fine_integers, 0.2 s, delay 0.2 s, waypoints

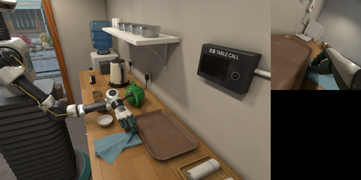R 547 -474 33, 19 -49 -85, 1 -86 50, 0, tips 15 40 125, 24 51 126, 7 52 126, -10 43 56, -22 41 51. Camera 357 -1011 555, 32 83 -46, 93 -36 -1
54672,-47400,3323,26061,827,2453,0,1467,4022,12522,2434,5056,12553,684,5218,12632,-1044,4287,5579,-2198,4144,5098

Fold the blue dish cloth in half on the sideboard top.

54572,-47375,2965,26096,852,2391,0,1674,6086,11741,2150,4194,12195,546,4119,12127,-976,4261,5577,-2149,4125,5117
